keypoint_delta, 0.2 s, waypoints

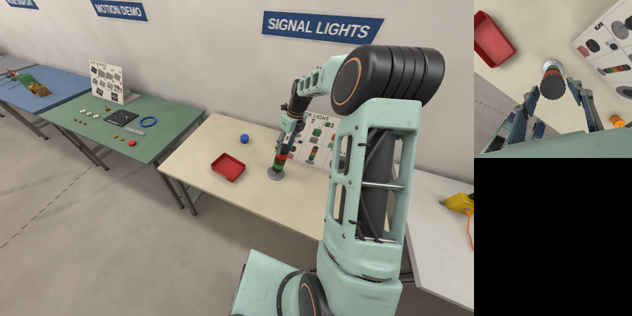R 229 541 539, 0 100 0, 83 0 55, 69. Base. Camera 762, 0 76 65, 100 0 0

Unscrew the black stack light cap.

R500500500486500536513500464 B500500500
